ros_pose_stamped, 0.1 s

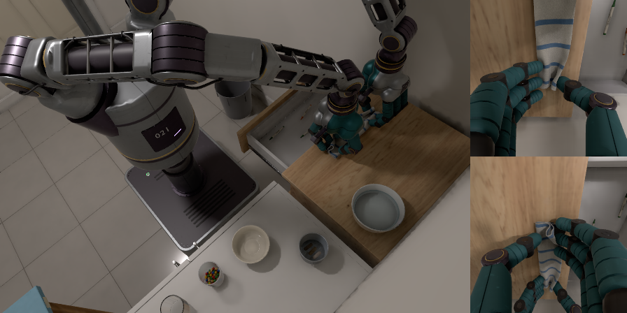R 597 419 187, 1 5 -100, -100 0 -1, 27, tips 0 -30 232, 37 27 235, 0 25 235, -37 25 235. L 601 622 181, 2 0 -100, -100 0 -2, 29, tips 0 31 232, 37 -24 235, 0 -26 235, -37 -26 235. Camera 924 -135 1220, -46 22 -86, 65 74 -15
right_pose: {position: {x: 0.5967, y: 0.4194, z: 0.1868}, orientation: {x: -0.705, y: 0.708, z: 0.017, w: 0.022}}
right_gripper: {position: 0.0271}
right_thumb: {thumb_x: 0.0000, thumb_y: -0.0302, thumb_z: 0.2323}
right_index: {index_x: 0.0368, index_y: 0.0272, index_z: 0.2348}
right_middle: {middle_x: 0.0000, middle_y: 0.0252, middle_z: 0.2351}
right_ring: {ring_x: -0.0368, ring_y: 0.0248, ring_z: 0.2350}
left_pose: {position: {x: 0.6014, y: 0.6224, z: 0.1808}, orientation: {x: -0.706, y: 0.708, z: -0.006, w: 0.009}}
left_gripper: {position: 0.0286}
left_thumb: {thumb_x: 0.0000, thumb_y: 0.0309, thumb_z: 0.2319}
left_index: {index_x: 0.0368, index_y: -0.0240, index_z: 0.2350}
left_middle: {middle_x: 0.0000, middle_y: -0.0260, middle_z: 0.2348}
left_ring: {ring_x: -0.0368, ring_y: -0.0260, ring_z: 0.2348}

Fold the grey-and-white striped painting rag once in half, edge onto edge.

right_pose: {position: {x: 0.5962, y: 0.4192, z: 0.1863}, orientation: {x: -0.706, y: 0.708, z: 0.018, w: 0.020}}
right_gripper: {position: 0.0170}
right_thumb: {thumb_x: 0.0000, thumb_y: -0.0242, thumb_z: 0.2323}
right_index: {index_x: 0.0369, index_y: 0.0212, index_z: 0.2348}
right_middle: {middle_x: 0.0000, middle_y: 0.0192, middle_z: 0.2351}
right_ring: {ring_x: -0.0369, ring_y: 0.0188, ring_z: 0.2350}
left_pose: {position: {x: 0.6000, y: 0.6217, z: 0.1807}, orientation: {x: -0.706, y: 0.708, z: -0.006, w: 0.007}}
left_gripper: {position: 0.0201}
left_thumb: {thumb_x: 0.0000, thumb_y: 0.0259, thumb_z: 0.2319}
left_index: {index_x: 0.0369, index_y: -0.0180, index_z: 0.2350}
left_middle: {middle_x: 0.0000, middle_y: -0.0210, middle_z: 0.2348}
left_ring: {ring_x: -0.0369, ring_y: -0.0210, ring_z: 0.2348}
